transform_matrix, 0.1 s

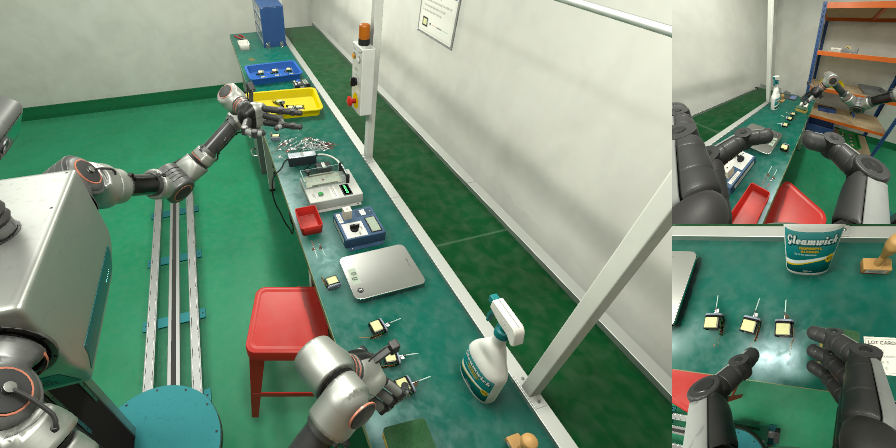R 661 -253 871, 59 15 -79, 20 -98 -3, 55, tips 0 -38 145, 23 34 146, 0 34 146, -23 34 146. L 553 409 1109, 39 -92 -7, -92 -40 2, 29, tips 0 28 128, 23 -102 130, 0 -19 131, -23 -102 130. Base. Camera 461 -589 1639, 20 72 -67, 96 -27 0
right matrix: 0.780 0.205 0.591 0.661 0.145 -0.978 0.148 -0.253 0.608 -0.030 -0.793 0.871; gripper: 0.055; thumb: 0.000 -0.038 0.145; index: 0.023 0.034 0.146; middle: 0.000 0.034 0.146; ring: -0.023 0.034 0.146
left matrix: 0.044 -0.918 0.394 0.553 -0.058 -0.396 -0.917 0.409 0.997 0.017 -0.071 1.109; gripper: 0.029; thumb: 0.000 0.028 0.128; index: 0.023 -0.102 0.130; middle: 0.000 -0.019 0.131; ring: -0.023 -0.102 0.130
base: 0.000 0.000 0.000

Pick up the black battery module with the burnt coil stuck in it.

right matrix: 0.845 0.126 0.519 0.682 0.111 -0.992 0.059 -0.243 0.523 0.008 -0.853 0.841; gripper: 0.056; index: 0.023 0.036 0.146; middle: 0.000 0.036 0.146; ring: -0.023 0.036 0.146
left matrix: 0.044 -0.918 0.394 0.553 -0.058 -0.396 -0.917 0.409 0.997 0.018 -0.070 1.109; gripper: 0.023; thumb: 0.000 0.021 0.129; index: 0.023 -0.103 0.129; middle: 0.000 -0.018 0.131; ring: -0.023 -0.103 0.129
